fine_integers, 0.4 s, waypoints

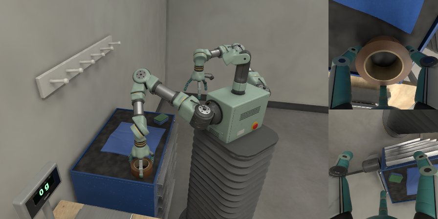R 399 -71 243, 0 0 -100, 0 100 0, 142, tips 0 -82 147, 71 41 147, -71 41 147. L 189 471 32, 0 0 -100, 0 -100 0, 106, tips 0 63 149, 52 -30 150, -53 -30 150. Camera -624 886 918, 71 -49 -51, -56 -83 1
39876,-7058,24250,-5,-31397,20,14210,0,-8184,14667,7073,4082,14673,-7071,4081,14674,18898,47090,3229,-31398,10,-31,10640,0,6269,14861,5229,-2966,14980,-5284,-3007,14966

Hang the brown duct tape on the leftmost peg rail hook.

39889,-7016,24245,-3,-31407,5,14210,0,-8180,14669,7068,4079,14675,-7068,4079,14675,18651,46984,6932,-31283,151,-33,9185,0,5356,14908,3868,-2247,14987,-3817,-2191,14976
